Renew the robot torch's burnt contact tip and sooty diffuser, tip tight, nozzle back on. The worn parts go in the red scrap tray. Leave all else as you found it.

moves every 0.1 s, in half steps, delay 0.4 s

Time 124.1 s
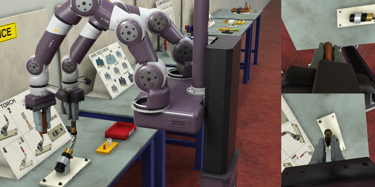C518 R429666664500600500578500438017e477558670 L412649601500600500564500577025e458539597

R504500500500608500500
R504500502500606500500
R502498502500606502500
R502496502500606502500
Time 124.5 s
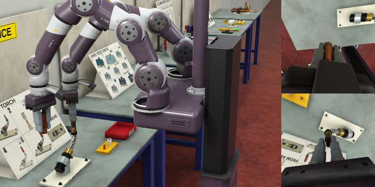C518 R429666664500600500509500400017e477558670 L412649601500600500564500577025e458539597

R502498502498606500500
R502498502498606500500
R502498502500606500500
R504498502500606500500
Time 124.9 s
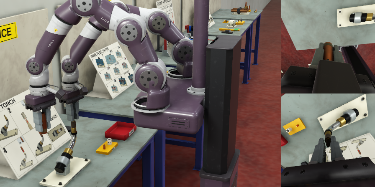C518 R429666664500600500433500426017e477558670 L412649601500600500564500577025e458539597

R504498502500606500500
R502498502500604502500
R502498502500596502500
R502498500500584500500
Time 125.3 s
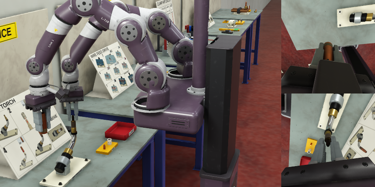C518 R429666664500600500400500497017e477558671 L412649601500600500564500577025e458539597

R502498500500570500500
R502498500500556500500
R504498502500542500500
R504498502500530500500
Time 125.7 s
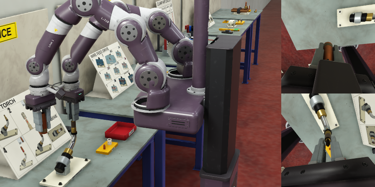C518 R429666664500600500420500560017e477558671 L412649601500600500564500577025e458539597

R502498502500516500500
hold
hold
hold
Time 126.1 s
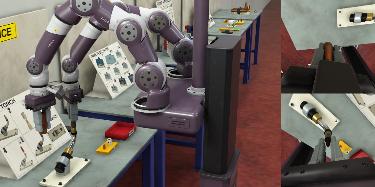C518 R429666664500600500457500590017e477558671 L412649601500600500564500577025e458539597

R504498500500498500483
hold
hold
hold
hold
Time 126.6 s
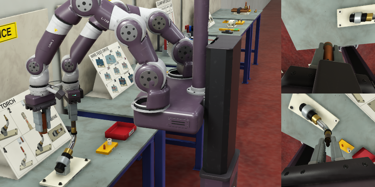C518 R429666664500600500461500592017e477558671 L412649601500600500564500577025e458539597

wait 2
R502498502500488500500
R502496502500474500500
R502496502500472502500
R502496502500472502500
R502496502500462500500
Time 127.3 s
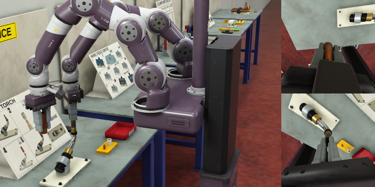C518 R429666664500600500459500591008e477558671 L412649601500600500564500577025e458539597

R502498500500452500500
R502498500500440500500
R502498500500426500500
R502498500500412500500
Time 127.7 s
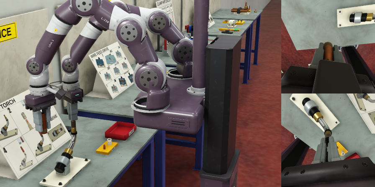C518 R429665664500600500439500580008e477558671 L412649601500600500564500577025e458539597

R502498500500402500500
R502496500498400500500
R502496502498398500500
R504496500500398500500
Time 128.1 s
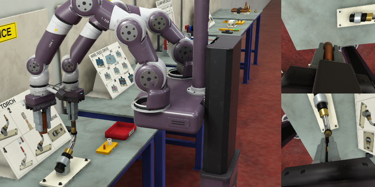C518 R429665664500600500408500540008e477558670 L412649602500600500564500577025e458539597

R504496500500396500500
R502498500500396500500
R502498500500398500500
R502498502500398500500
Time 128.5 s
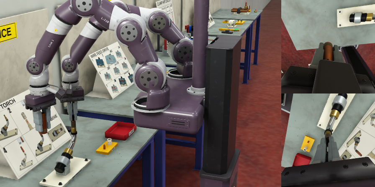C518 R429665664500600500406500465008e477558671 L412649601500600500564500577025e458539597

R502498502500398500500
R502498502500398500500
R502498502500396500500
R502498502500396500500
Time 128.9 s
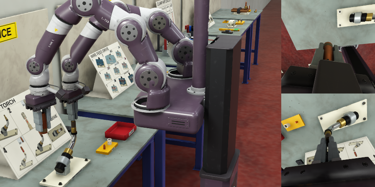C518 R429665664500600500459500409008e477558670 L413649601500600500564500577025e458539597

R502498502500398500500
R502498502500398500500
R502498502500398500500
R502498502500396500500
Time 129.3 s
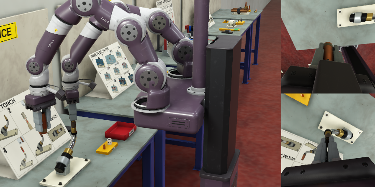C518 R429665664500600500536500407008e477558671 L412649601500600500564500577025e458539597

R502498502500396500500
R502498502500398500500e494496499
R502498502500398500500 Le498500500
R502498502500398500500 L502498502
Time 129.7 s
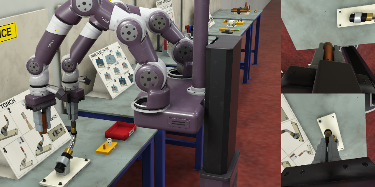C518 R429665664500600500587500450008e477558671 L412649601500600500564500577025e458539597

R502498502500398502500
R502500502500408502500
R502500502500420500500
R502500502500434500500
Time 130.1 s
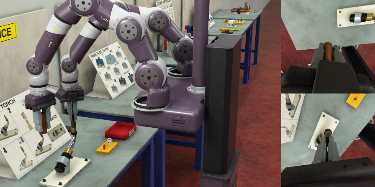C518 R429665664501600500593500535008e477558671 L412649601500600500564500577025e457538597

R502500502500446500500
R502500502500458502500
R502498502500470502500
R502496502500476500500
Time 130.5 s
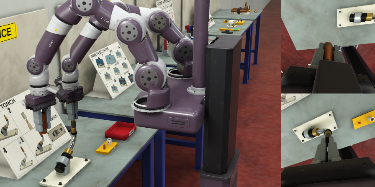C518 R429665664500600500552500586008e477558671 L413649601500600500564500577025e458539597

R502494502500480500500
R502494502500488500500
hold
hold
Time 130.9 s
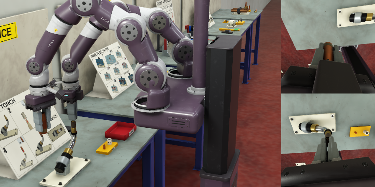C518 R429665664500600500525500597008e477558671 L412649601500600500564500577025e458539597

R502496502500502502515
R502500502500502502509
R504502502500512500500
R504502500500524500500
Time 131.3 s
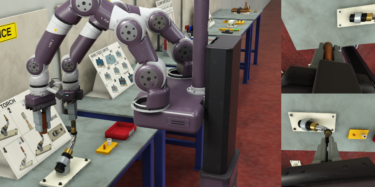C518 R429665664500600500517500599008e477558671 L412649601500600500564500577025e458539597

R504500500500536500500
R504498502500550500500
R504498502500564500500
R504498502500576500500
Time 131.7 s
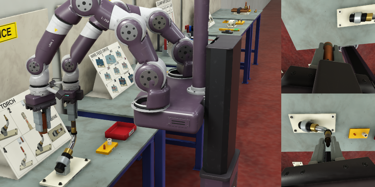C518 R429665664500600500524500597017e477558671 L412649601500600500564500577025e458539597

R502498502500590500500
R502498502500602500500
R502498502500606500500
R502498500500606500500
